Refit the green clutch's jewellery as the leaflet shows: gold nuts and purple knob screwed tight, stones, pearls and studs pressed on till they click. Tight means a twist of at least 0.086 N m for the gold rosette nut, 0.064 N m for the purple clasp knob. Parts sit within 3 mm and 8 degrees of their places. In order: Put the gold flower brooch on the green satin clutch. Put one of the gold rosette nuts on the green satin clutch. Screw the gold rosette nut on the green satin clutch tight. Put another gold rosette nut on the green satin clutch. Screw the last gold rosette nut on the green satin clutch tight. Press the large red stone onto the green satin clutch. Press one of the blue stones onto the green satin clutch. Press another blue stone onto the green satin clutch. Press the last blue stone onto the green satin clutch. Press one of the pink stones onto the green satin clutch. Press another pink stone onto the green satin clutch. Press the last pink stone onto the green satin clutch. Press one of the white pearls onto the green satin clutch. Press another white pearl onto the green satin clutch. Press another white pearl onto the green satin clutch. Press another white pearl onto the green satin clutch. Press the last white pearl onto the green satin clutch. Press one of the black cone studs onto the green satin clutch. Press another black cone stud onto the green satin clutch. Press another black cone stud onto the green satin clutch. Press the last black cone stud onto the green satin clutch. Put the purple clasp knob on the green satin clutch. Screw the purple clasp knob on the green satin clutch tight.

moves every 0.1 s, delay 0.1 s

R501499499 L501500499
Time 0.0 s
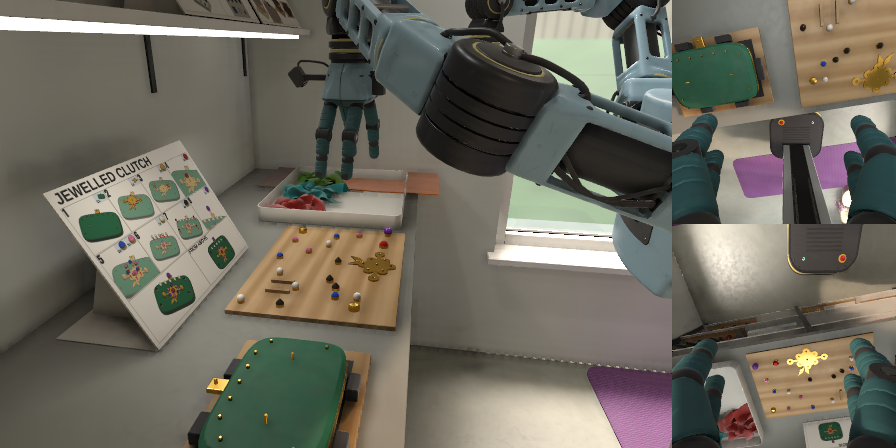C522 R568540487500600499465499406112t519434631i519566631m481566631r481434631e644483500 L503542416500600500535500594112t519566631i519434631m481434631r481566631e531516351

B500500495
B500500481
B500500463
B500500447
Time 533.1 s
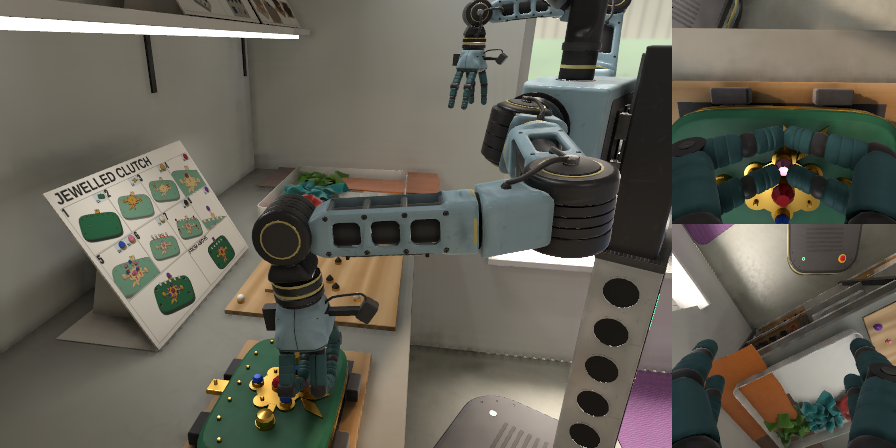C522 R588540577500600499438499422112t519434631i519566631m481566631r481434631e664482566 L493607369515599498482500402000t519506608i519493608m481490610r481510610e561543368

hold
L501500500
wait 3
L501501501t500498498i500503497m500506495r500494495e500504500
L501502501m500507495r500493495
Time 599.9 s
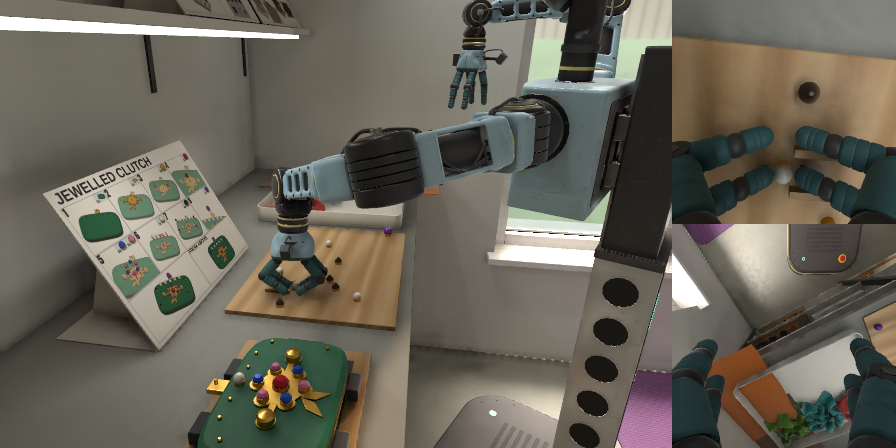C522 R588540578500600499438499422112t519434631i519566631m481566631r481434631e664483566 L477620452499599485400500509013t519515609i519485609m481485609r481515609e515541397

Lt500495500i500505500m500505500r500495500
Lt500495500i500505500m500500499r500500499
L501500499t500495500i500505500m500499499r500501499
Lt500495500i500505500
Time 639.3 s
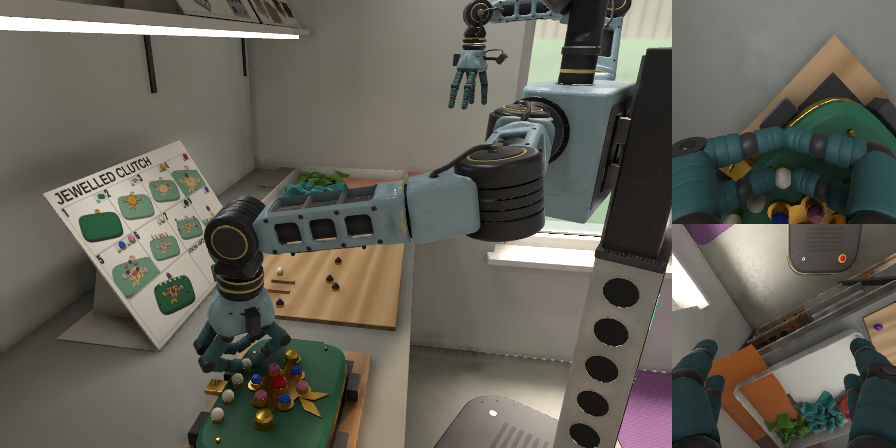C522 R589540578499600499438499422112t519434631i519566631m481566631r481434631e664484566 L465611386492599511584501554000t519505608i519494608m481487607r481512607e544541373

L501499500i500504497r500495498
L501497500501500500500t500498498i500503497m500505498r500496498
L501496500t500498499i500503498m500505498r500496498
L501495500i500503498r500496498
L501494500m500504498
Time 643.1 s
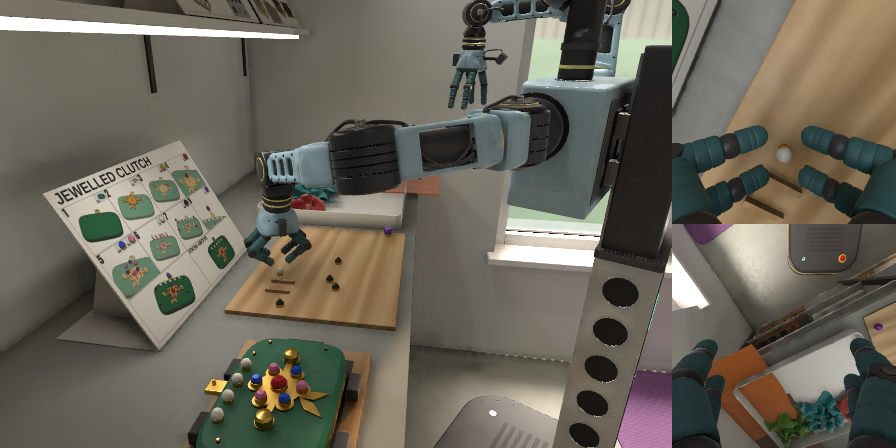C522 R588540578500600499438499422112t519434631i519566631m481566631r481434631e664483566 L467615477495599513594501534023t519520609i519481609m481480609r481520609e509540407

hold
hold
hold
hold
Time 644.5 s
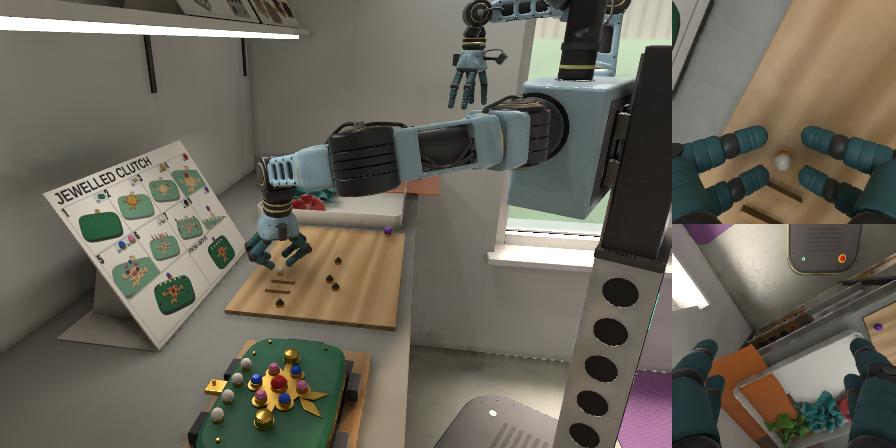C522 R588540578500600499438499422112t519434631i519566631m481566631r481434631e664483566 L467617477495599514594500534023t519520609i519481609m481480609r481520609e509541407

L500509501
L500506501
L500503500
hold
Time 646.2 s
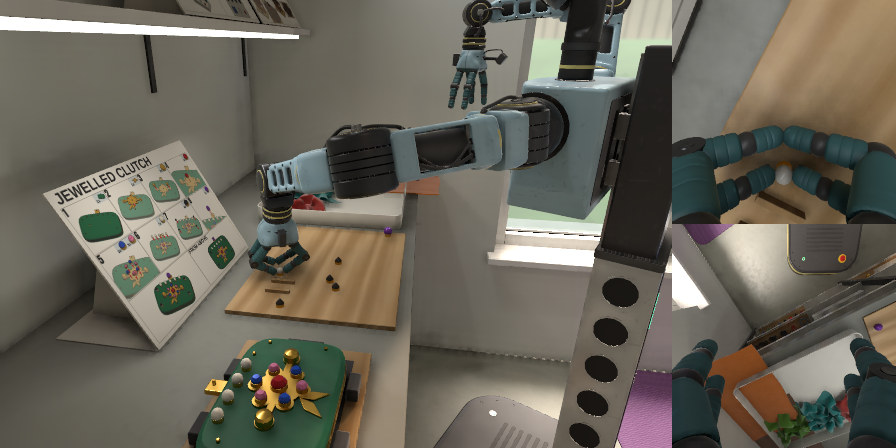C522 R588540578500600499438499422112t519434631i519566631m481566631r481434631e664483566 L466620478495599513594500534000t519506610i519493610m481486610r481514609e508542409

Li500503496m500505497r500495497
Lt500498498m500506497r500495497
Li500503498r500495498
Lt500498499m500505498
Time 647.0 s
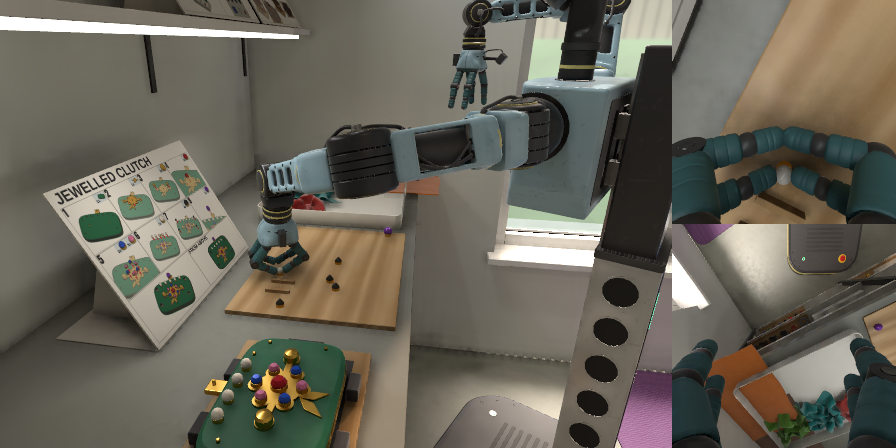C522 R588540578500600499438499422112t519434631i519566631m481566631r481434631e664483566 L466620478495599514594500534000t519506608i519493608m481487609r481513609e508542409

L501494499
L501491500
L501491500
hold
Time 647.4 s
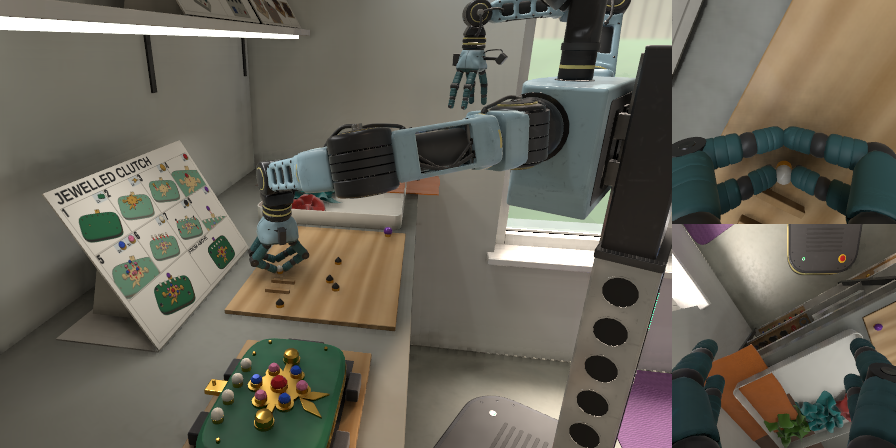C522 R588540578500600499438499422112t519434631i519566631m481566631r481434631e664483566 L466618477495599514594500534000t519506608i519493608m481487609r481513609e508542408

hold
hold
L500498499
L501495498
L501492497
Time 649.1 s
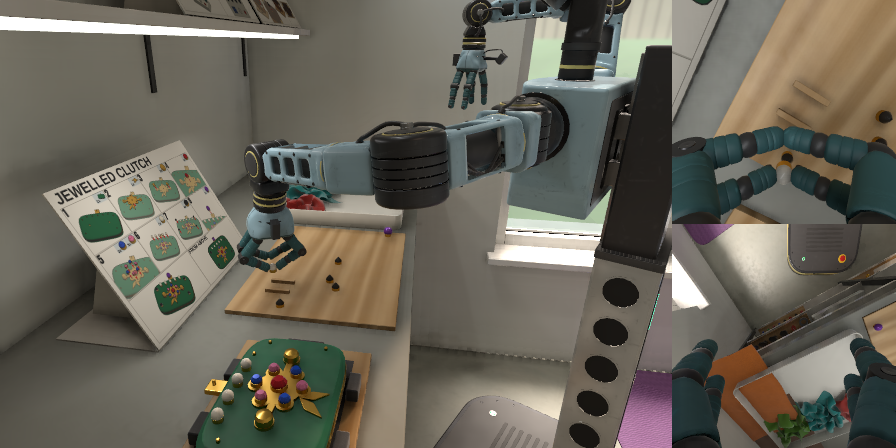C522 R588540577500600499438499422112t519434631i519566631m481566631r481434631e664483566 L467604449494599514594501535000t519506608i519493608m481487609r481513609e522538388

L501490453
L502490453500499500500
L502491453e524502483
L502491452e523503484
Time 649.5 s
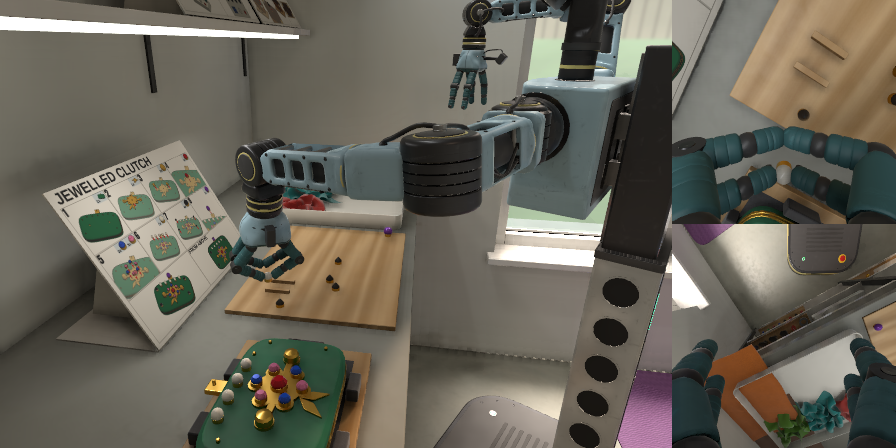C522 R588540577500600499438499422112t519434631i519566631m481566631r481434631e664483566 L467601434494599514594501535000t519506608i519493608m481487609r481513609e530538381

L501492452e521504487
L501492451e520502489
L501493452e518502491
L501494452499499500500
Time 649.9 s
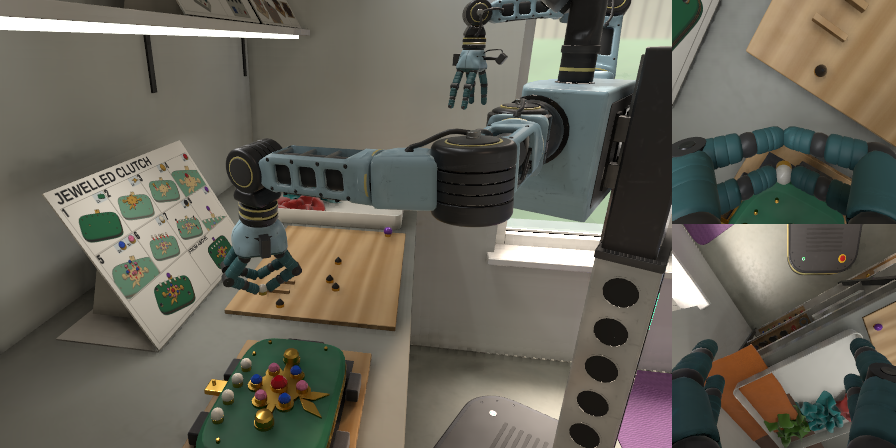C522 R588540577500600499438499422112t519434631i519566631m481566631r481434631e664484566 L467598418494599514594501535000t519506608i519493608m481487609r481513609e537538376

L501498452
L501501452
L502508457
L502513465500499500500
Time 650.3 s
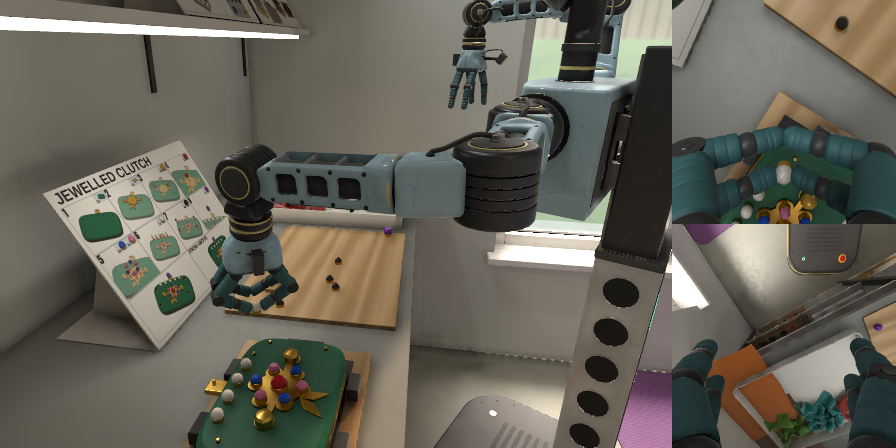C522 R588540577500600499438499422112t519434631i519566631m481566631r481434631e664483566 L467598402494599514593501536000t519506608i519493608m481487609r481513609e543539373

L502519476
L502521486
L501519493
L501515498499500500500
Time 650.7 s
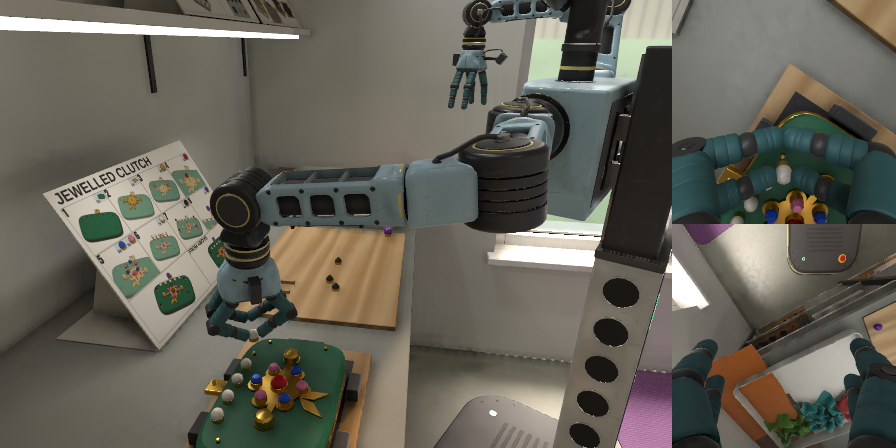C522 R588540577500600499438499422112t519434631i519566631m481566631r481434631e664483566 L467604395494599514593500537000t519506608i519493608m481487609r481513609e545539373

L501508500
L502504500
hold
hold
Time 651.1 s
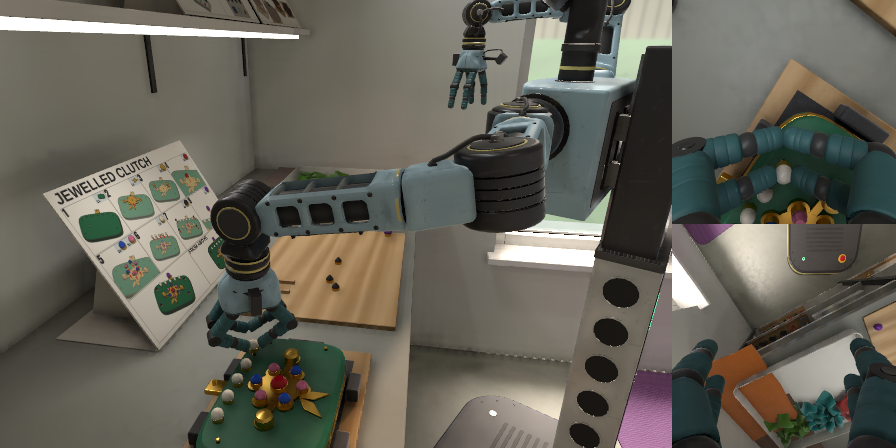C522 R588540577500600499438499422112t519434631i519566631m481566631r481434631e664483566 L467607394494599513593500537000t519506608i519493608m481487609r481513609e544539373

hold
L501499501
L500500501
L500502501
L501503500
L501503500
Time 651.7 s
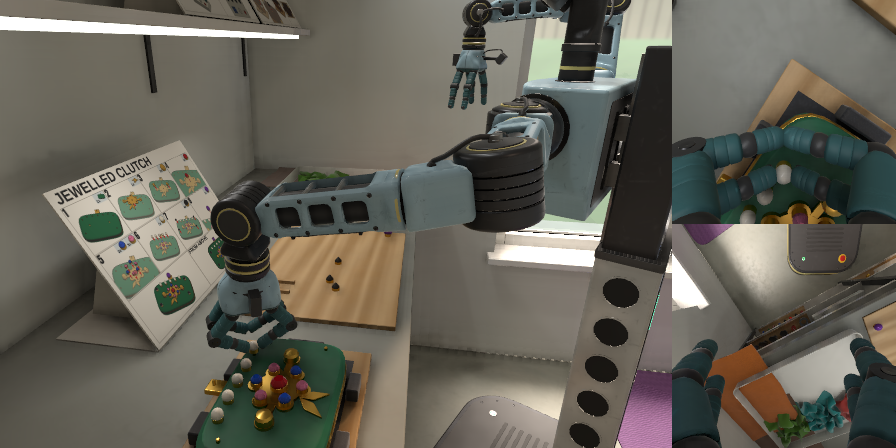C522 R588540577500600499438499422112t519434631i519566631m481566631r481434631e664483566 L467608394494599513593500537000t519506608i519493608m481487609r481513609e544539373

L502503500
hold
hold
hold
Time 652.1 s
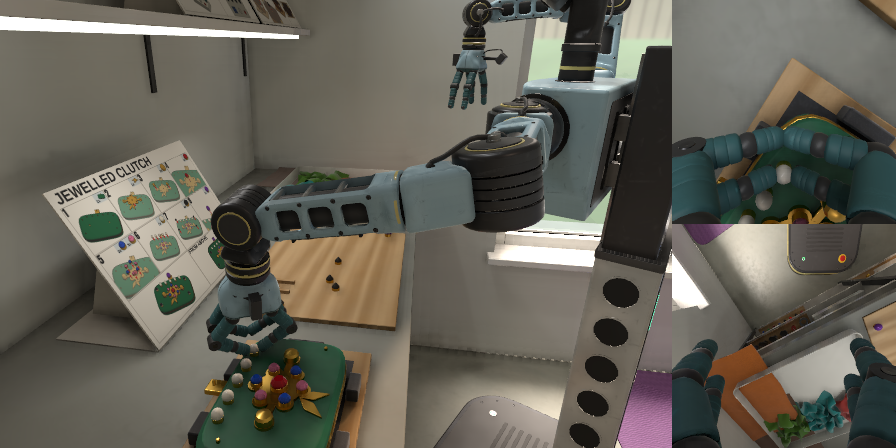C522 R588540577500600499438499422112t519434631i519566631m481566631r481434631e664483566 L467609394494599513593500537000t519506608i519493608m481487609r481513609e544539373

hold
L501501500t500497498i500505497m500507496r500493496
L500502500t500496497i500506495m500509494r500491494
L500503501e499504501
L500504501i500506496
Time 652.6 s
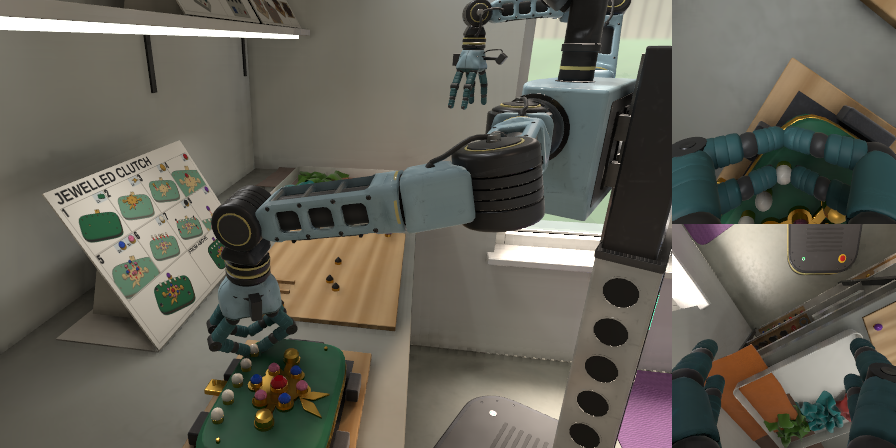C522 R588540577500600499438499422112t519434631i519566631m481566631r481434631e664483566 L467609394494599513593500537000t519506608i519494608m481488609r481512609e543539373

L500504501
L501504500r500492495
hold
hold
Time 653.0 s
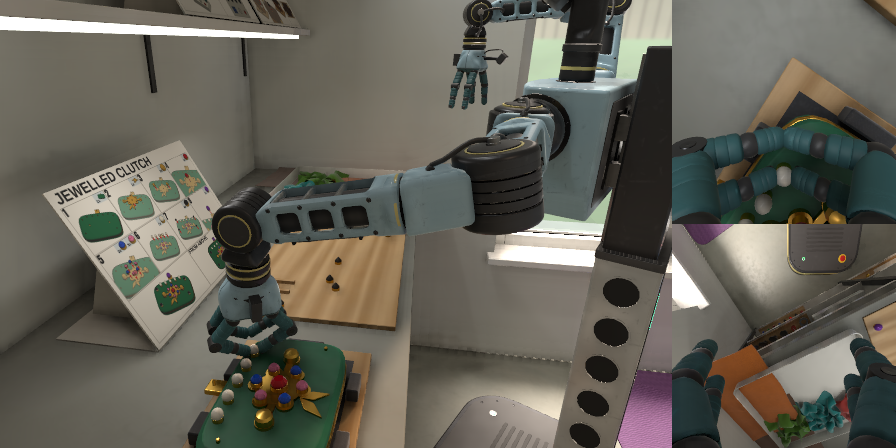C522 R589540578499600499438499422112t519434631i519566631m481566631r481434631e664483566 L467610394494599513593501537000t519505608i519494608m481488608r481512608e543540373

L501501500t500497498m500507496
L501499500i500504497m500507497r500493497
L500498500t500498499i500504498m500506498r500494498
L500496500i500503498
L500495500m500505497r500495497
L500494500t500498499i500503498m500505497
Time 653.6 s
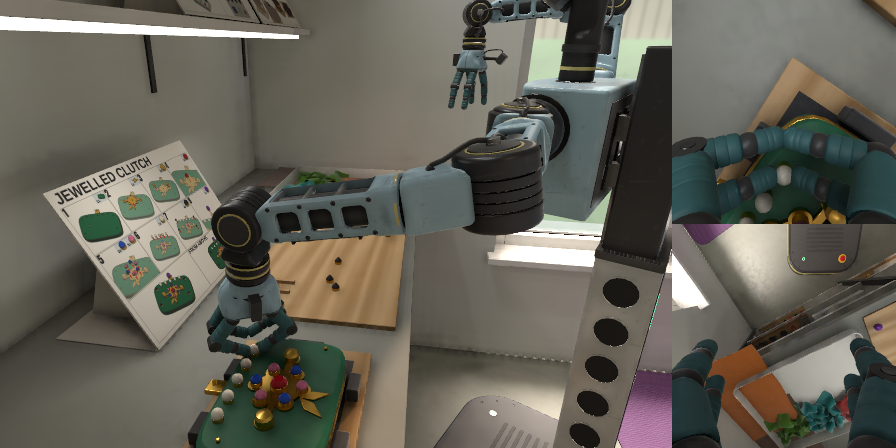C522 R588540577500600499438499422112t519434631i519566631m481566631r481434631e664483566 L467610394494599513593501537000t519506608i519494608m481488609r481513609e543539373

Lm500505497
Lt500499499
Lr500495497
Lm500503498
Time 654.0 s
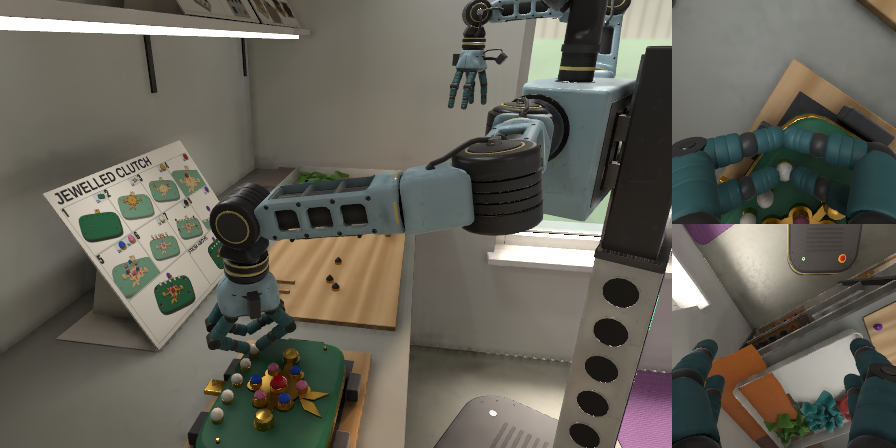C522 R588540577500600499438499422112t519434631i519566631m481566631r481434631e664483566 L467608394494599513593500537000t519506608i519494608m481489608r481512608e544539373

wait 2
L501495501t500500499i500501499m500501499r500498499
L501491501t500505500i500496500m500497500r500502500
L501486502t500511501i500489501m500493501r500507501
L502482503500499500500t500511501i500488501m500491502r500509502
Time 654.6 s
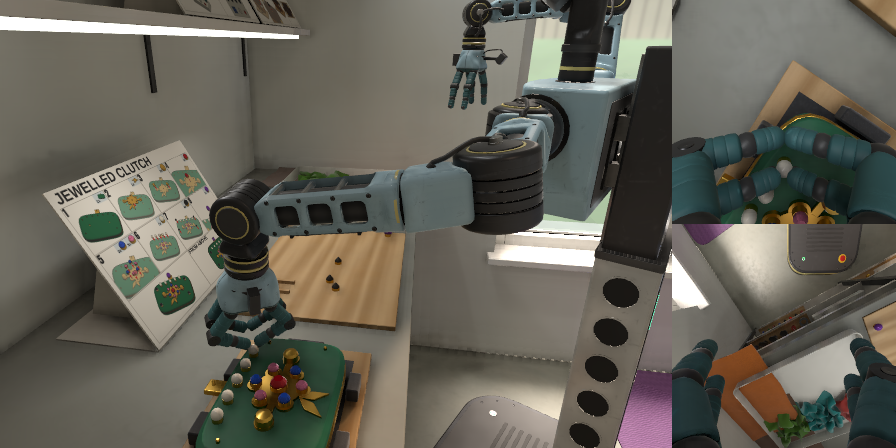C522 R588540577500600499438499422112t519434631i519566631m481566631r481434631e664483566 L467607395494599513593501537001t519509608i519492608m481489608r481511608e544539373

L502479512500495500500
L502479522500491500500
L502484538500486500500
L501490550500482500500t500501500m500499500
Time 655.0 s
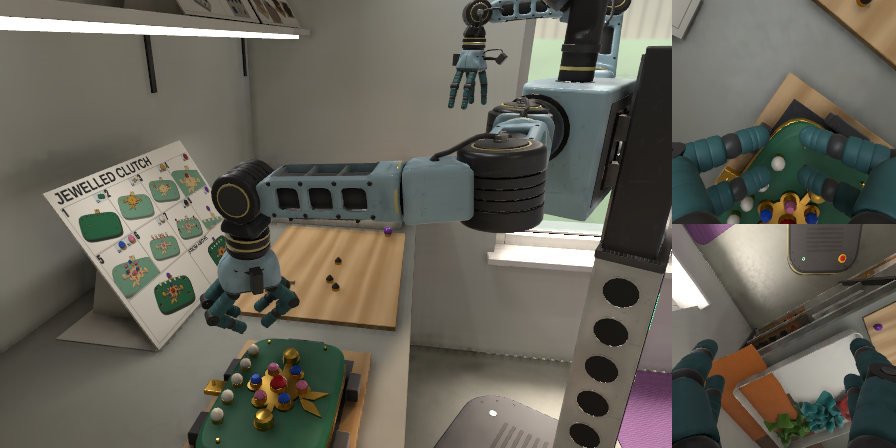C522 R588540577500600499438499422112t519434631i519566631m481566631r481434631e664483566 L467601399493599513591501542021t519518609i519482609m481482609r481519609e544539373

L502498558500480500500
L502504560501479500500
L503509560501479500500
L503512558501479500500
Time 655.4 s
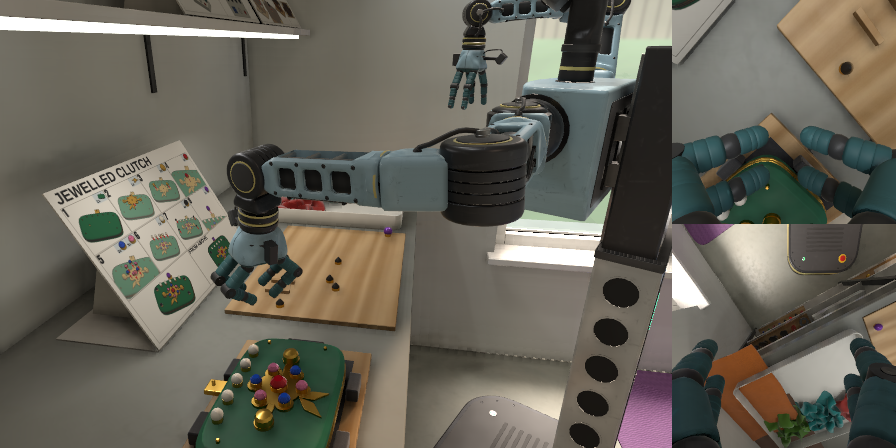C522 R588540578500600499438499422112t519434631i519566631m481566631r481434631e664483566 L467600417491599510579501561022t519519609i519481609m481481609r481519609e540538375

L504516556501479501500
L504519553500479501500
L504523545500481501500
L503524535501483500500
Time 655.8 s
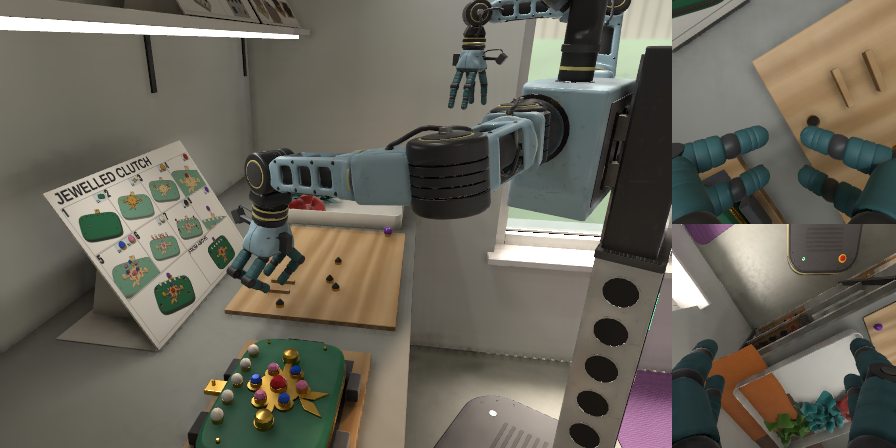C522 R588540577500600499438499422112t519434631i519566631m481566631r481434631e664483566 L467606435488599508562501578022t519519609i519481609m481481609r481519609e531538380

L503524522501488500500
L502522512501492500500
L502515505
hold
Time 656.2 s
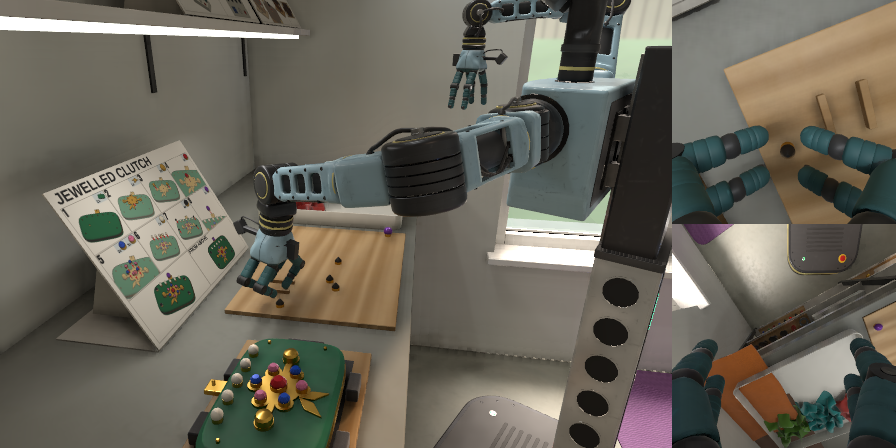C522 R588540578500600499438499422112t519434631i519566631m481566631r481434631e664483566 L468614442488599507551501586022t519519609i519481609m481481609r481519609e525539385

hold
hold
hold
L501502500
L501504501
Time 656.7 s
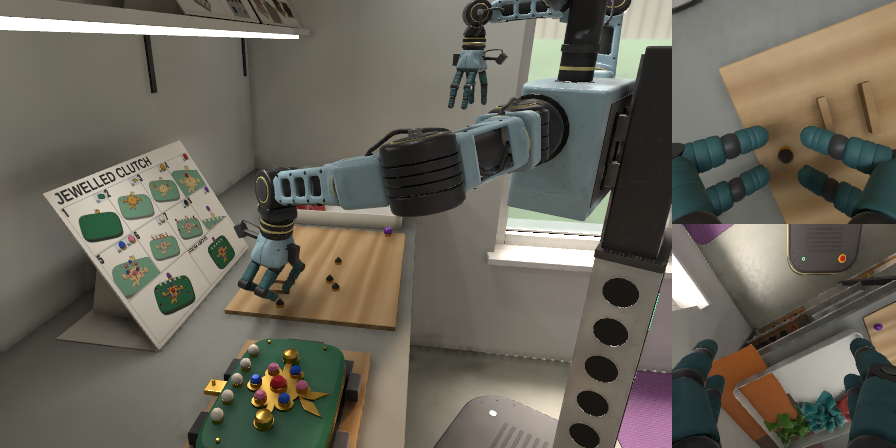C522 R588540577500600499438499422112t519434631i519566631m481566631r481434631e664483566 L468615443488599507550500586022t519519609i519481609m481481609r481519609e525539385

L501508502
L501510502
L501510501
L501508500
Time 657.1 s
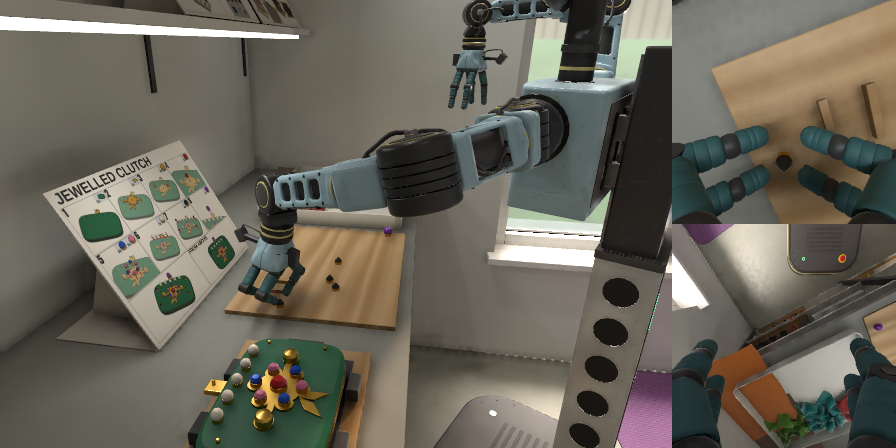C522 R588540577500600499438499422112t519434631i519566631m481566631r481434631e664483566 L468618443488599507551500586022t519519609i519481609m481481609r481519609e524540386

hold
hold
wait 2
Lt500495500i500505500m500505500r500495500
hold
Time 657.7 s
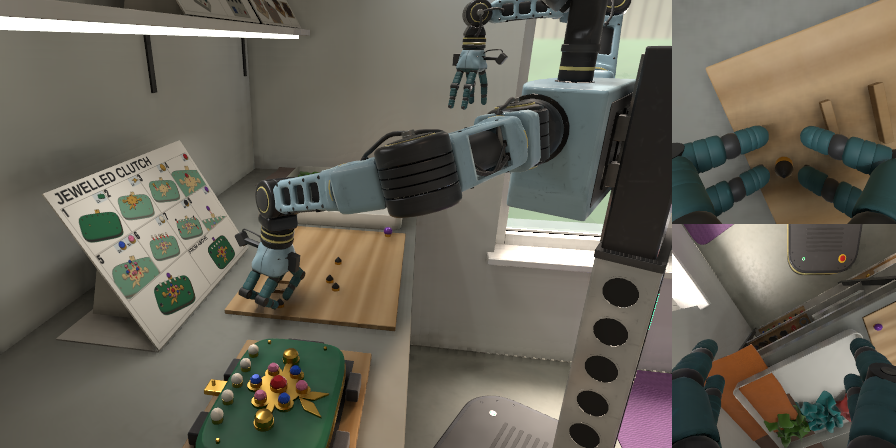C522 R588540577500600499438499422112t519434631i519566631m481566631r481434631e664483566 L468619443487599507551500586022t519519609i519481609m481481609r481519609e524540386

Lt500495500i500505500m500505500r500495500
Lt500495500i500505500m500505500r500495500
Lt500495500i500505500m500505500r500495500
Lt500495500i500505500m500505500r500495500
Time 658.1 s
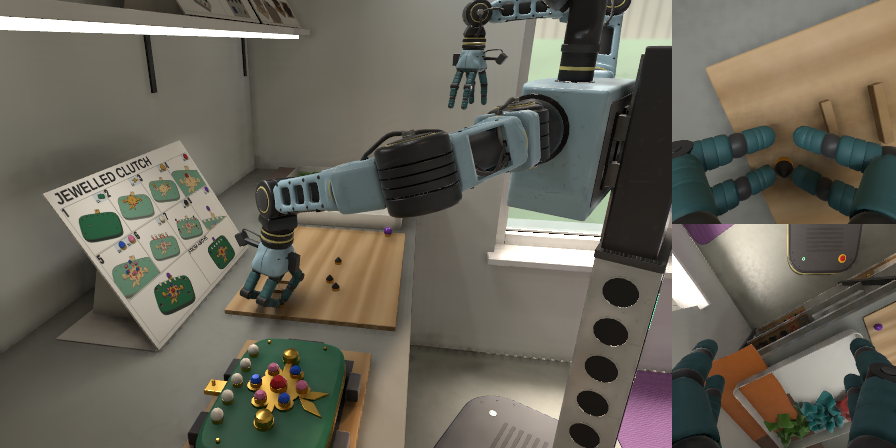C522 R588540577500600499438499422112t519434631i519566631m481566631r481434631e664483566 L468619443487599507551500586010t519513609i519487609m481486609r481514609e524540386

Lt500495500i500505500m500501500r500500499
Lt500495500i500505500m500500499r500500499
L501500500t500496500i500505500
Lt500500499i500501498m500504498r500496498
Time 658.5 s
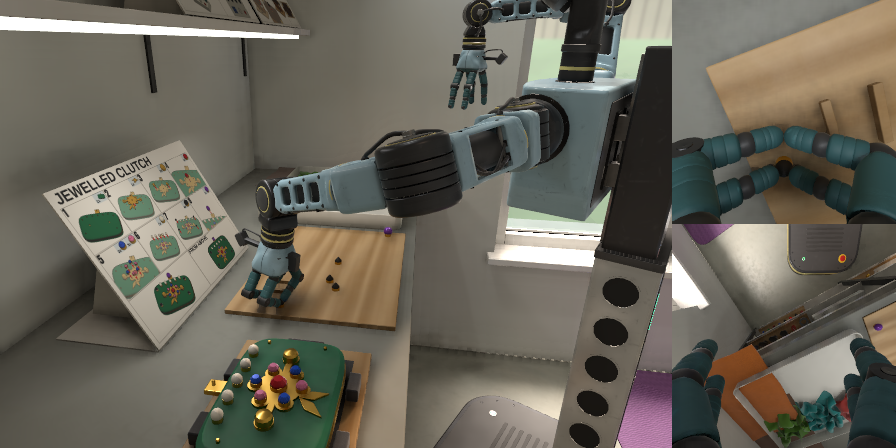C522 R588540577500600499438499422112t519434631i519566631m481566631r481434631e664483566 L468619443487599507551500586000t519507609i519492609m481488610r481512609e524540386

Lt500499498i500502497m500506497r500494497
hold
Lt500498498i500503497m500506497r500494497
Lt500498499i500503498
hold
Lr500494497
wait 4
L501498500
L502496500
L501492500
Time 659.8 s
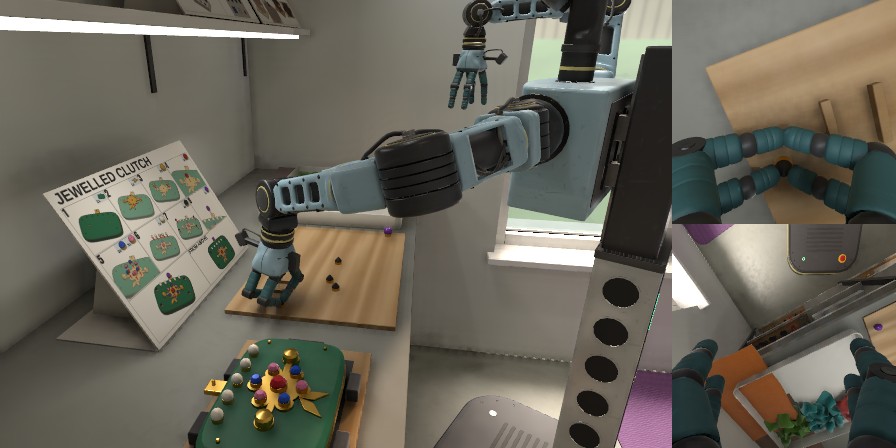C522 R588540578500600499438499422112t519434631i519566631m481566631r481434631e664483566 L468619443488599507551500586000t519506608i519493608m481489609r481511610e524540386

L501490501
L501491501
hold
hold
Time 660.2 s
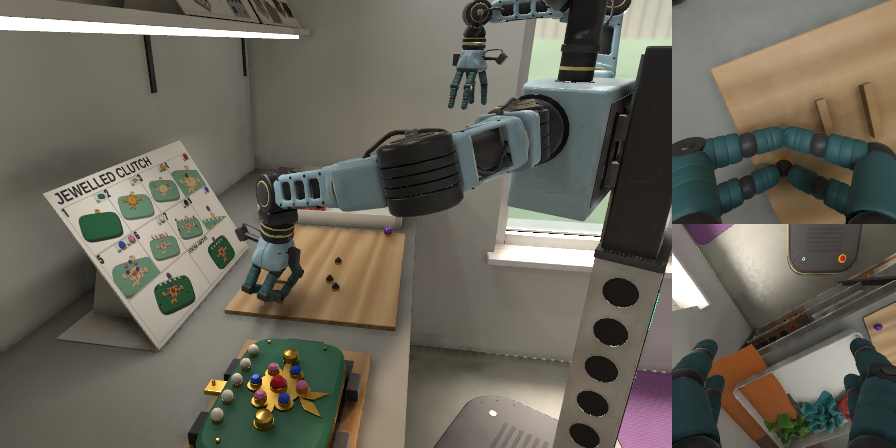C522 R588540577500600499438499422112t519434631i519566631m481566631r481434631e664483566 L468617443487599507551500586000t519506608i519493608m481489610r481511610e524540386

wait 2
L501495499
L501491498
L501485495500503500500
L502482491500506500500
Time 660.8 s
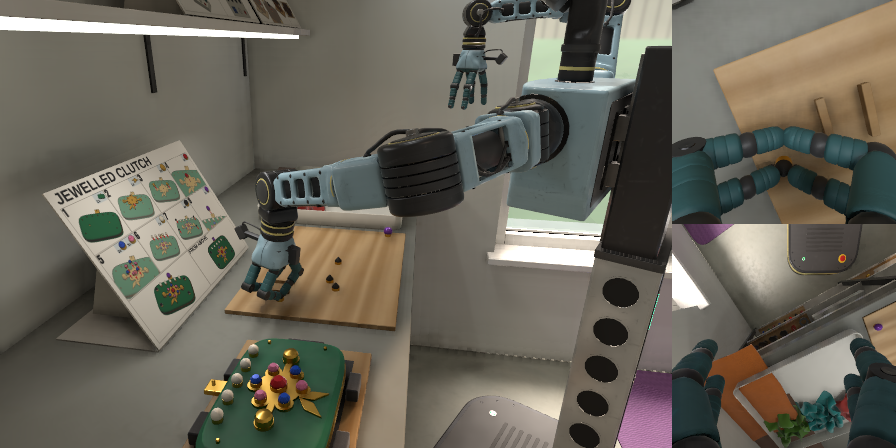C522 R588540577500600499438499422112t519434631i519566631m481566631r481434631e664483566 L468616443487599507550500586000t519506608i519493608m481489610r481511610e525539385

L502479485500511500500
L503479478500515500500
L503478470499519500500
L504478464499522499500
